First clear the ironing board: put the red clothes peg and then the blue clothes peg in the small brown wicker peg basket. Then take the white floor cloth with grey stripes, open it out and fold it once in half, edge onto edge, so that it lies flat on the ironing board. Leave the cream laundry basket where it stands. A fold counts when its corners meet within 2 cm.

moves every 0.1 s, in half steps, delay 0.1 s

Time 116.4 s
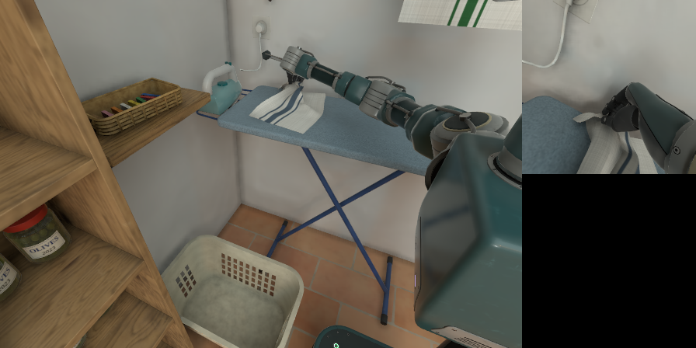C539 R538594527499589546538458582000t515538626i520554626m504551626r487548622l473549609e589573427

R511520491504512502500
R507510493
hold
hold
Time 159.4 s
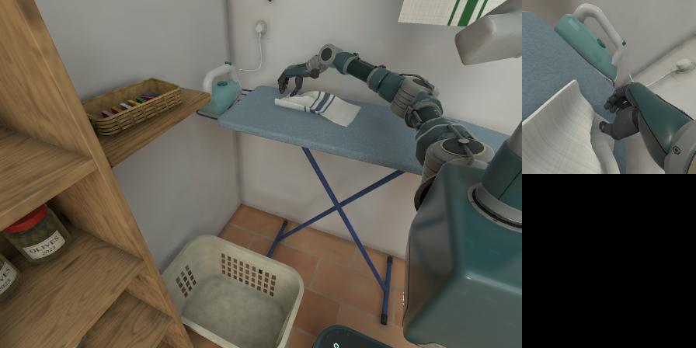C539 R533600512480595525413471540025t515527625i521567625m504568625r487568622l473570610e611572426

R501500506
R502500514t501499500
R503500523
R503498525
R503498527502500500500t499498500
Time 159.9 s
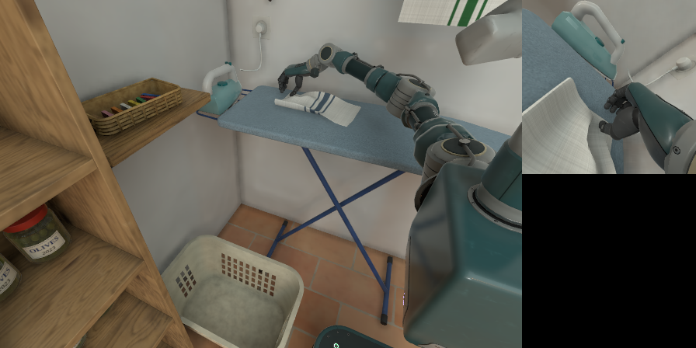C539 R533600515480595525413471540025t516527624i521567625m504568625r487568622l473570610e607572427

R503498525t498498500
R503498523
R502500518
R503500510
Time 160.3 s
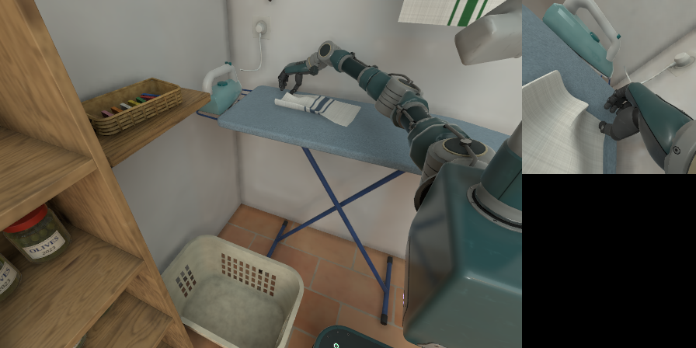C539 R534600520480595525413471539026t516526624i521567625m504568625r487568622l473570610e600572428

hold
hold
Rt498499500
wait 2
R500498496
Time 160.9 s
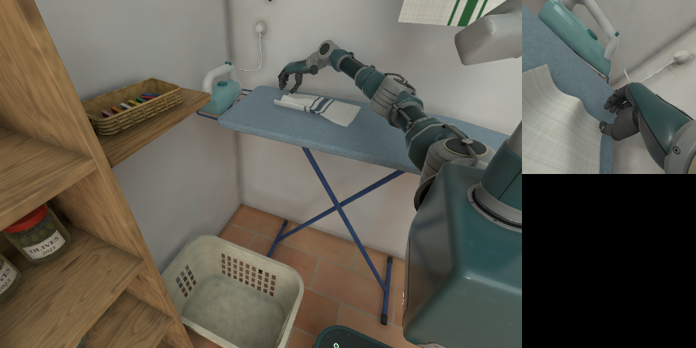C539 R534600522480595525413471540026t515527624i521567625m504568625r487568622l473570610e597572428

hold
R500490496
R501478494
R500458486t500499500
R499438476t501500500
R499444452500500502500t501501500
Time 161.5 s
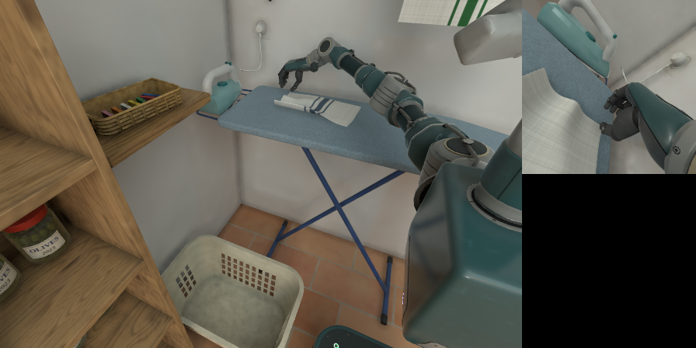C539 R534597522480595525413471539027t514525624i521567625m504568625r487568622l473570610e597570428

R496466425498498502500
R495490405496498502500
R492496394494496503500
R490500394494496503500
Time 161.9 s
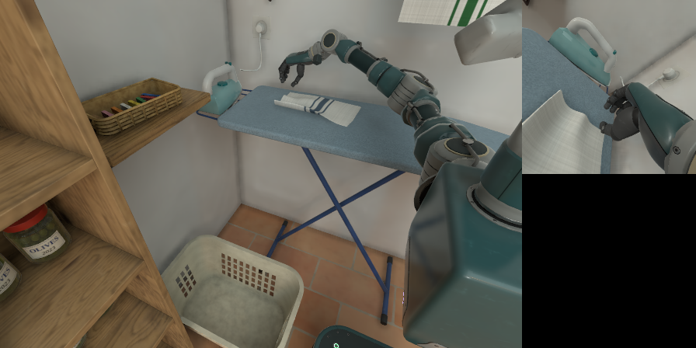C539 R533589509479595524413471539026t515526624i521567625m504568625r487568622l473570610e611570426

R493502407
R492512427496498502500
R492526451e525502491
R490532467e513506493
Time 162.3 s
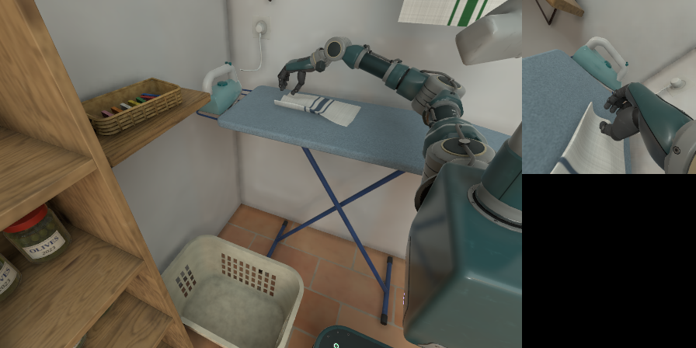C539 R531590491478595522413471539026t515526624i521567625m504568625r487568622l473570610e624568422

R491530475e508504497
R491520477e508500497
R494518479e506500499
R494518483e504502498
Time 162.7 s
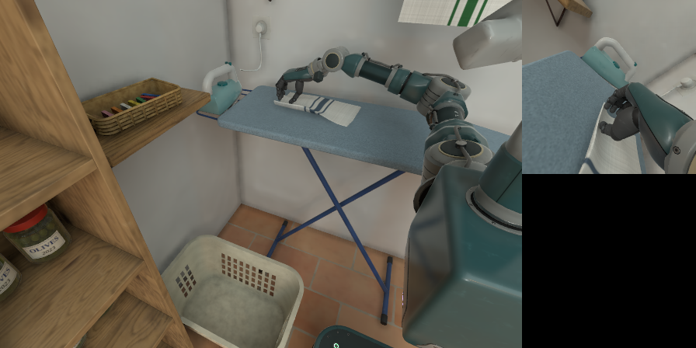C539 R529596486477595521413471539026t515526624i521567625m504568625r487568622l473570610e627569421

R495516487e504502500
R497512490
hold
hold
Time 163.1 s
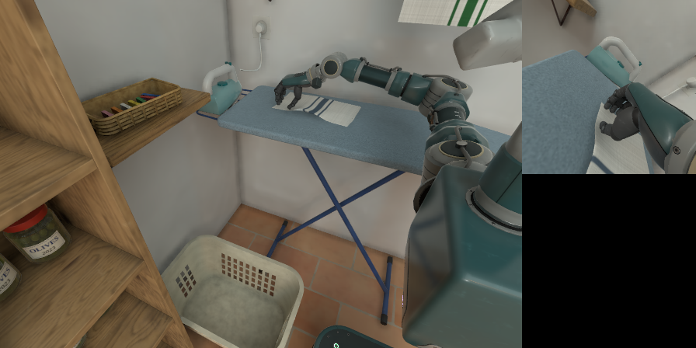C539 R528600484477595521412471538026t515526624i521567625m504568625r487568622l473570610e628569420

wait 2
R500486496
R507476495
R525464489
R548462481500498500500
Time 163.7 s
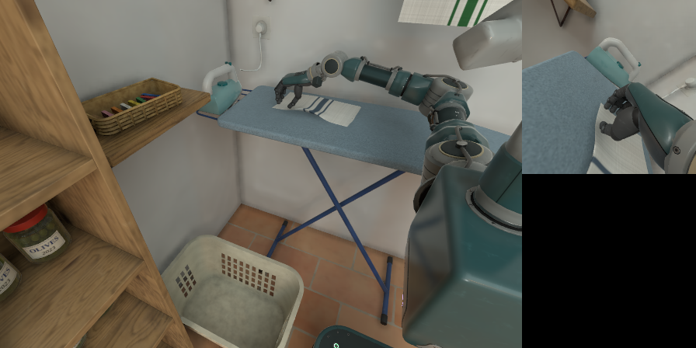C539 R528598483477595521412471539026t515526624i521567625m504568625r487568622l473570610e628569420

R570470472
R578484469
R566502469
R543514475498498500500
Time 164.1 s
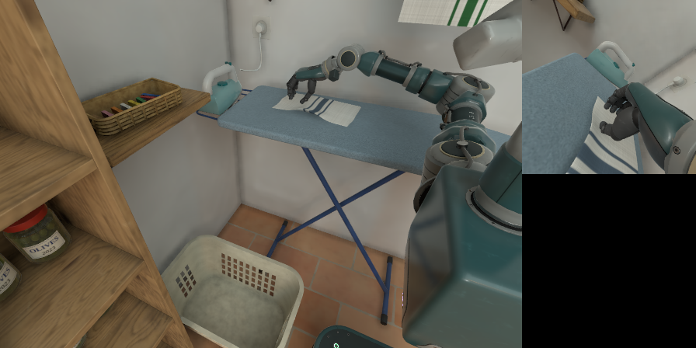C539 R541592479477595521412471538026t515526624i521567625m504568625r487568622l473570610e638566414

R518522480
R504522484
R496520483
R496516485
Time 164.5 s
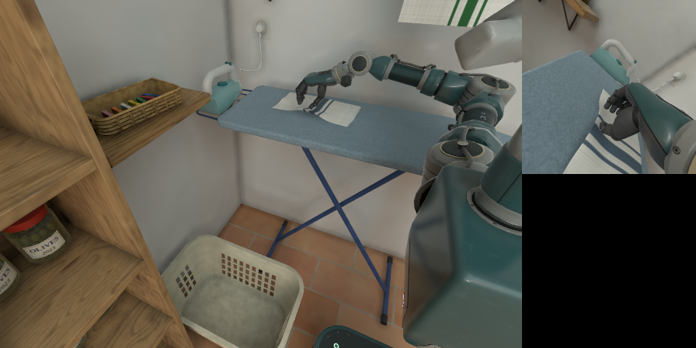C539 R546596475477595520412471537026t515526624i521567625m504568625r487568622l473570610e644565410

R495514487
R495514487
hold
hold
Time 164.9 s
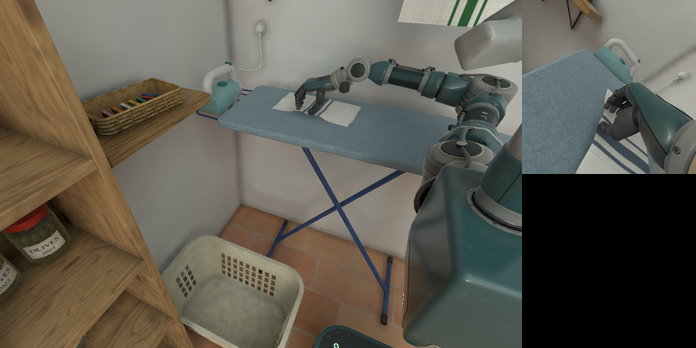C539 R545599473477595519412471537026t515526624i521567625m504568625r487568622l473570610e645564409

hold
hold
R498490496
R497478494t500499500i500501500m500501500r500501500l500501500
R494458485500502500500
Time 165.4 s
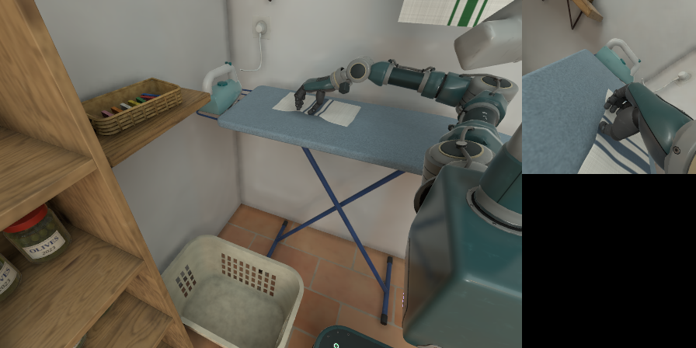C539 R545599472477595519412471537026t515526624i521567625m504568625r487568622l473570610e645564409

R485448474t500497500i500503500m500503500r500504500l500503500
R470454448500506500500t501495500i500504500m500504500r500505500l500505500e493502505
R456470431500510500500t501497500i500503500m500503500r500503500l500503500e491502507
R452480426502512500500t500494500i500505500m500505500r500505500l500505500e489502509
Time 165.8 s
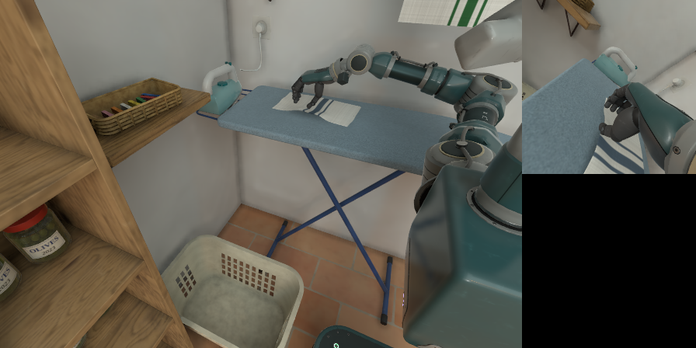C539 R541590465478595520413471540033t515523624i521571625m504571625r487572622l473574610e644564410

R457486435502510500500t500498500i500503500m500503500r500502500l500502500
R469490452t500496500i500504500m500504500r500504500l500504500
R481494470500504500500t500497500
R492498485m500502500
